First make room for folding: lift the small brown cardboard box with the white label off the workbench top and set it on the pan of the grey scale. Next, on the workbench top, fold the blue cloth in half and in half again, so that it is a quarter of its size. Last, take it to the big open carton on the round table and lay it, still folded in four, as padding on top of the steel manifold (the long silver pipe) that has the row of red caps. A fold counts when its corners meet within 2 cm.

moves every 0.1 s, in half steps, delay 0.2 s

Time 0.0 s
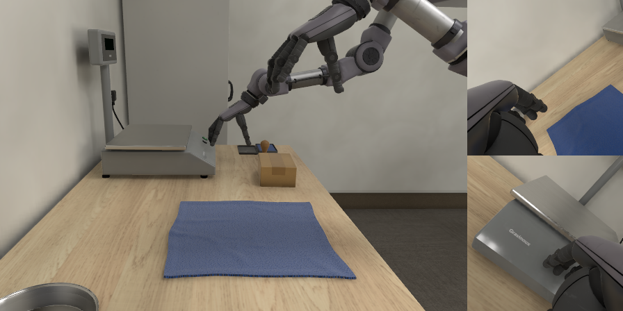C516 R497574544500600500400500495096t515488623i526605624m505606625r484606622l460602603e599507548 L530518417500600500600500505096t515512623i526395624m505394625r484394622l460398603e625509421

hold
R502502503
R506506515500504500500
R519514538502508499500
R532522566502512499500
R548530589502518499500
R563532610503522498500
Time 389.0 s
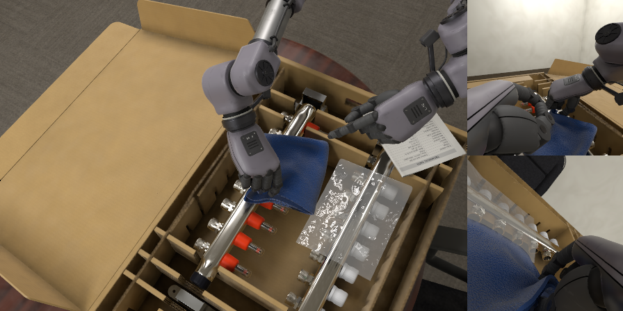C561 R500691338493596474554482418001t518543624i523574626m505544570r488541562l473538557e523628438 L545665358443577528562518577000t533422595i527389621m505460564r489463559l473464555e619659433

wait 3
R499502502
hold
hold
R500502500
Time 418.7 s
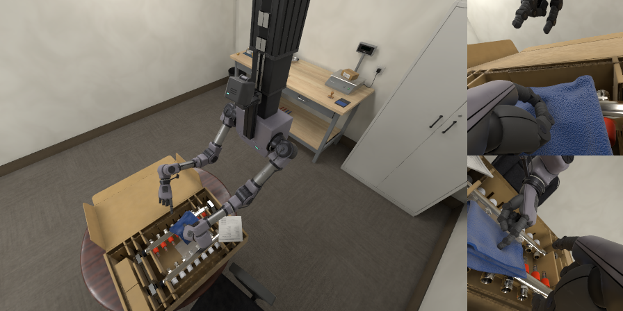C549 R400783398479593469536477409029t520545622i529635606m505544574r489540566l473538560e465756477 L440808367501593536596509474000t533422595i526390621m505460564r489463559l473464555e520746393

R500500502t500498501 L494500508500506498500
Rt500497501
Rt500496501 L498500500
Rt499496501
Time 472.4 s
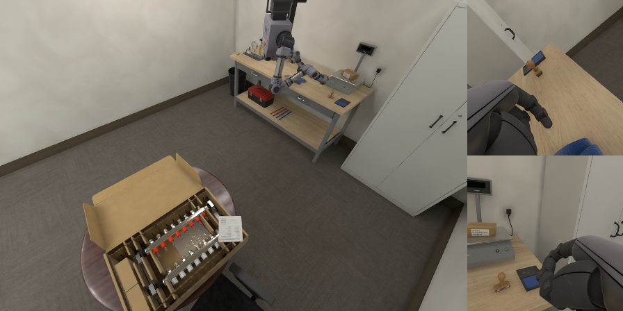C549 R705720669522583551598480491000t533578594i526610621m505540564r489537559l473536554e597721641 L703767795510599496434510574031t515486624i523423626m505456574r489460566l473462560e604719807

L502516486528500528500t500493499i499507499m500500499l500500499
L502518486526500526500t500499500i500501500m500499500r500500501l500501500
L498532488516502518500t500497500i500503500
L496548494t500502500i500497500m500500501l500500501
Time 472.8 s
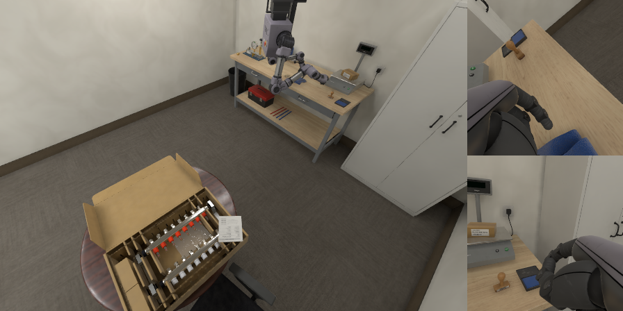C549 R705720668522583551598480491000t533578594i526610621m505540564r489537559l473536554e597721641 L703770793493599514434485574026t515483624i523426626m505457574r489460566l473462559e614723792

L492550498502500502500t500501500i500498500
L494540502
L496524504
L496514506
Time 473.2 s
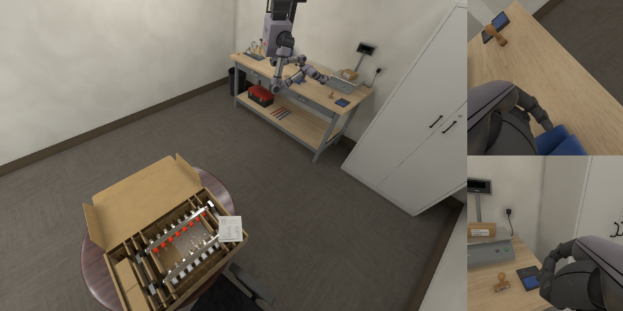C549 R705720668522583551598480491000t533578594i526610621m505540564r489537559l473536554e597721641 L702778792485597521436474573025t515481624i523427625m505456574r489460566l473463560e618723785

L496504504
hold
hold
hold
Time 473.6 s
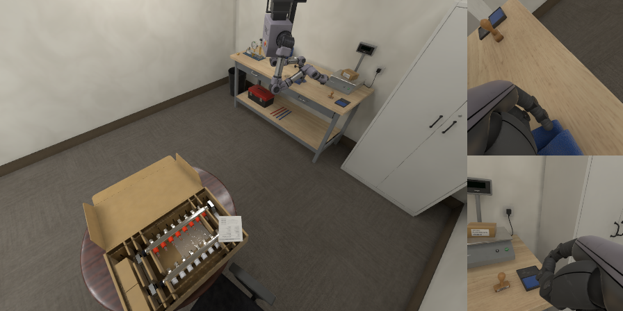C549 R705720668522583551598480491000t533578594i526610621m505540564r489537559l473536554e597721641 L701782793485597521436474572025t515482624i523426625m505457574r489460566l473462560e617723785

hold
hold
hold
L500498502
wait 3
L500502500t500498500i500501500
L498502502t500495500i500505500
L498502502502500500500
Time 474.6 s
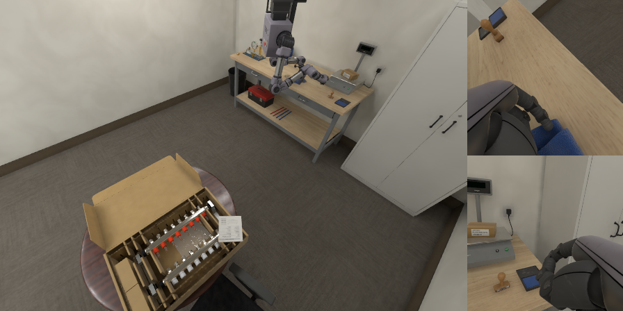C549 R705720668522583551598480491000t533578594i526610621m505540564r489537559l473536554e597721641 L701781793485597521436475572025t515482624i523426625m505457574r489460566l473462560e617723786

L498502502t500496500i500505500
L498502502t500497500i500505500
Lt500497500i500505500
L498500504t500497500i500505500
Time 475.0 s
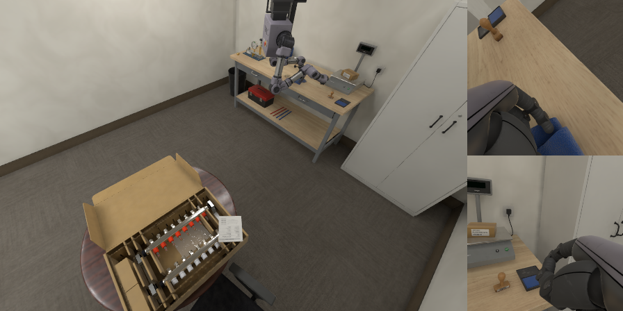C549 R705720668522583551598480491000t533578594i526610621m505540564r489537559l473536554e597721641 L701782793485596522436474572018t515477624i522431625m505457574r489460566l473462560e617723785

L498502502t500496500i500505500
L498502502i500505500
L496502502t500496500i500505500
Lt500496500i500505500
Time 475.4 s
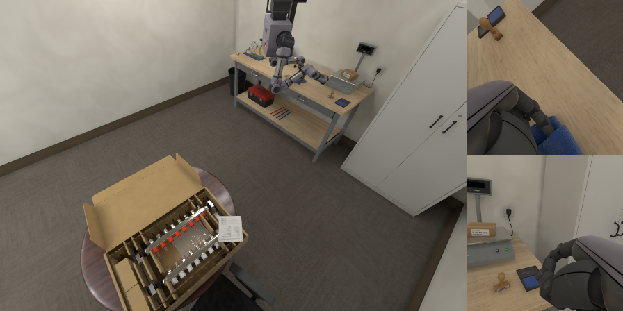C549 R705720668522583551598480491000t533578594i526610621m505540564r489537559l473536554e597721641 L701782794485596522436474572012t515473624i522437626m505457574r489460566l473462560e616723786

Lt500496500i500505500
Lt500496500i500505500
Lt500496500i500505500
Lt500496500i500506500
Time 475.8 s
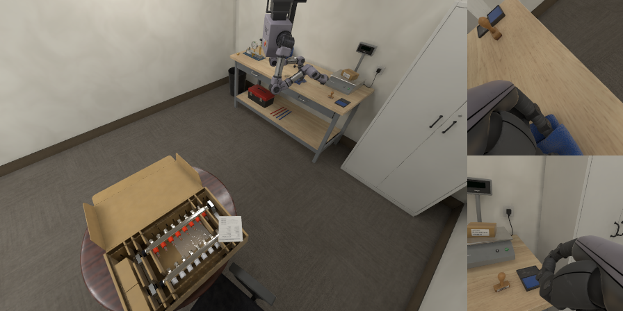C549 R705720668522583551598480491000t533578594i526610621m505540564r489537559l473536554e597721641 L700782794485596522436474572004t515469624i521443626m505457574r489460566l473462560e616723786

Lt500496500i500506499
Lt500496500i500506498
Lt500495500i500506498
Lt500494500
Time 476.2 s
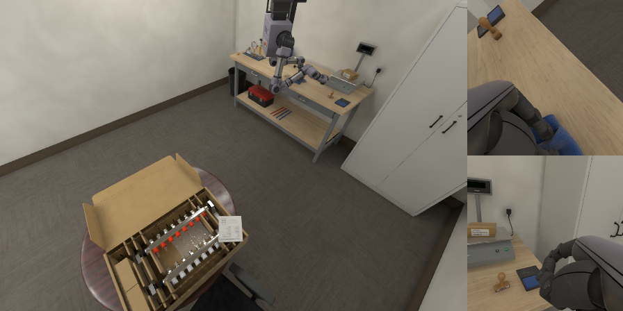C549 R705720668522583551598480491000t533578594i526610621m505540564r489537559l473536554e597721641 L700782794485596522436474572000t515465625i521448626m505457574r489460566l473462560e616723786

Lt500497499i500501499
Lt501490497i500508497m500500499r500500499l500500499
Lt502485495i499514495m500500497r500500497l500500497
Lt502482494i499518493
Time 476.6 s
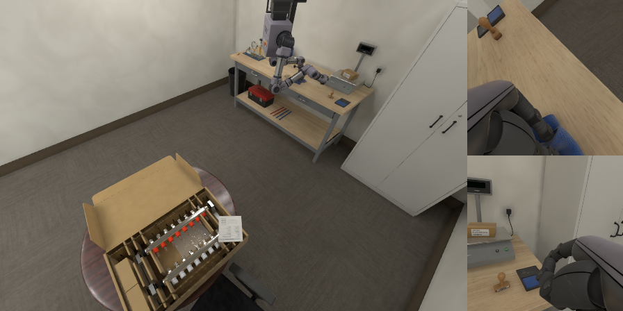C549 R705720668522583551598480491000t533578594i526610621m505540564r489537559l473536554e597721641 L700782794485596522436474572000t515464626i521448626m505457574r489460566l473462560e616723786

Lm500500497r500500497l500500497
Lm500500497r500500497l500500498
Lt502481494m500500497r500500497l500500498
Lm500500497r500500497l500500498
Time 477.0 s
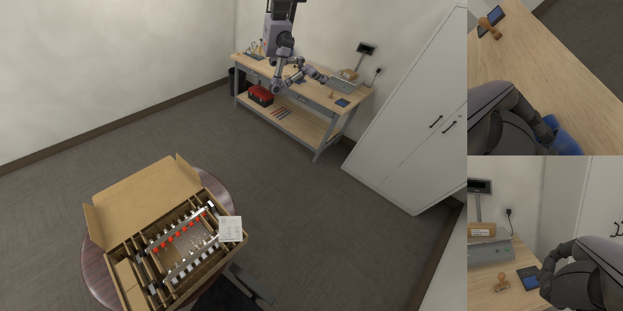C549 R705720668522583551598480491000t533578594i526610621m505540564r489537559l473536554e597721641 L700782794485596522436474572000t514464625i521450625m505456571r489460563l473462557e616723786

Li499516493m500500497r500500497l500500498
Lm500500497l500499498
L496486504498498500500m500500497r500499497l500499498
L488460514492496498500t504481494m500500497l500499498
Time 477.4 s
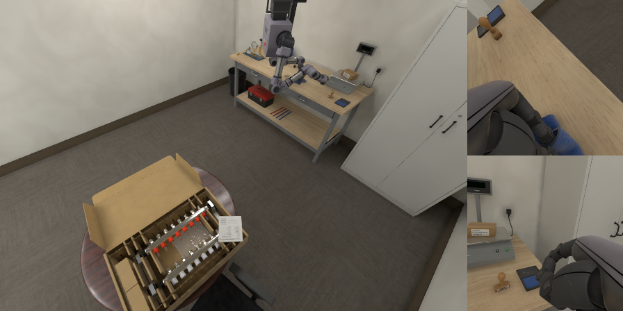C549 R705720668522583551598480491000t533578594i526610621m505540564r489537559l473536554e597721641 L700782794485596522436474572000t513464625i521450625m505456567r489460560l473462554e616723786

L480442524490494496500l500499498
L474438532490494496500m500499498r500499499
L472442534488494494500l500499499
L472444538488494492500r500498499
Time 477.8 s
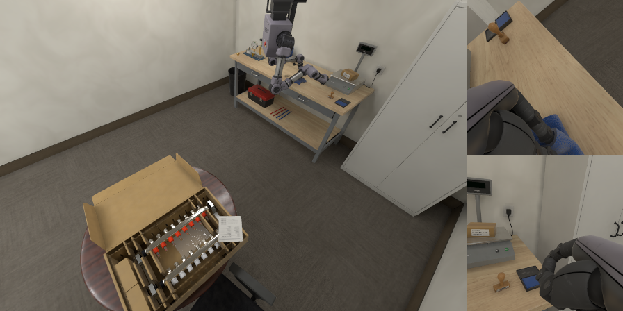C549 R705720668522583551598480491000t533578594i526610621m505540564r489537559l473536554e597721641 L698775797486597518434478571000t513463625i521450625m505456564r488459557l473461552e612723792

L469448544488496490500
L465454546488496490500
L461462550488496488500
L457470555486496488500
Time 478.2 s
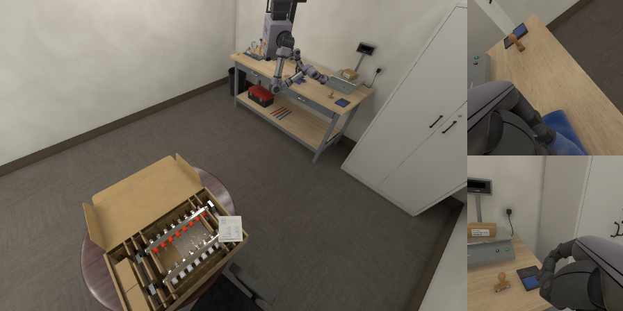C549 R705720668522583551598480491000t533578594i526610621m505540564r489537559l473536554e597721641 L693764804491599510430487570000t512463625i521450625m505455563r488457556l472460551e602717811

L455478555486496486500
L453484557486496486500
L453492555486496486500
L453500555486498486500
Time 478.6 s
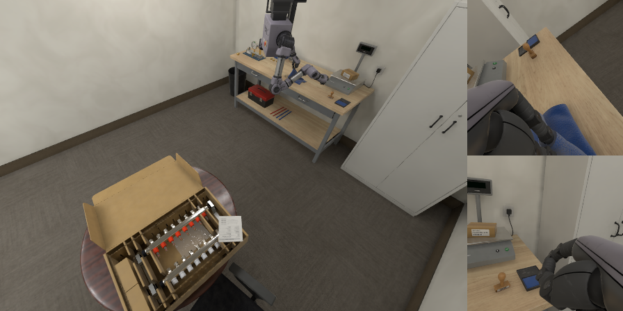C549 R705720668522583551598480491000t533578594i526610621m505540564r489537559l473536554e597721641 L684757814499600501428498569000t512463625i521450625m505455563r488457556l472460551e589696837

L459506548488498488500
L468510540492496490500
L474512532494496494500
L476512526494498496500
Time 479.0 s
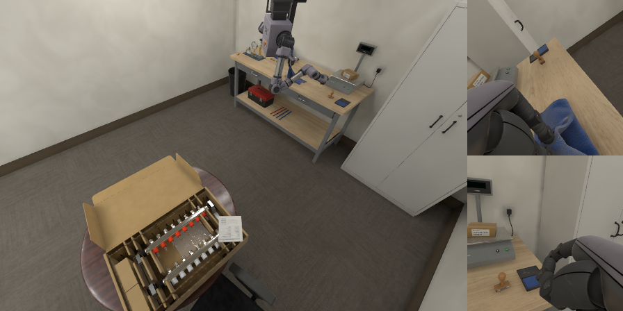C549 R705720669522583551598480491000t533578594i526610621m505540564r489537559l473536554e597721641 L675757824508599492427511568000t512463625i521450625m505455563r488457556l472460551e591663857

L474512528492498494500
L468518538490498490500
L461524544488498488500
L459534544488496488500
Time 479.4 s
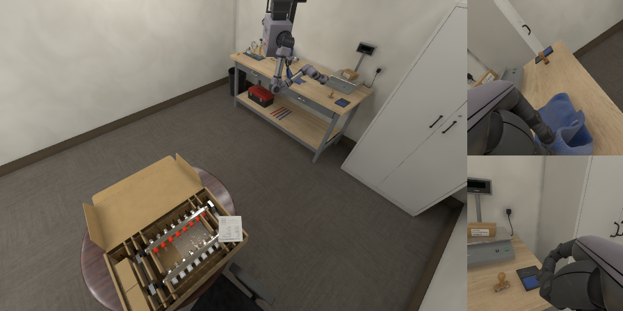C549 R705720668522583551598480491000t533578594i526610621m505540564r489537559l473536554e597721641 L670760831513598489426517565000t511462625i521450625m505455563r488457556l472460551e598653860

L461540544488496488500
L462548538490496488500
L462552536490496488500
L464556536492496490500
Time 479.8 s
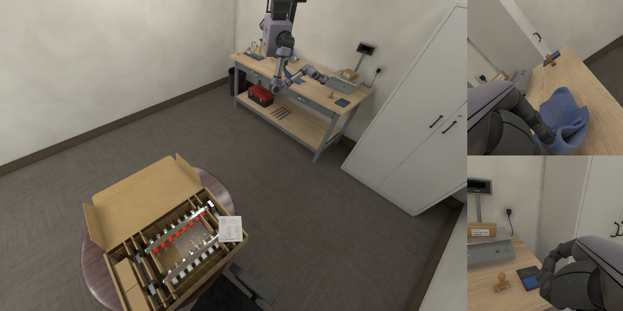C549 R705720668522583551598480491000t533578594i526610621m505540564r489537559l473536554e597721641 L663766840522596481427529561000t511462625i521450625m505455563r488457556l472460551e591662857

L466558534492498490500
L470560534494500492500
L474554526494500494500
L486530514
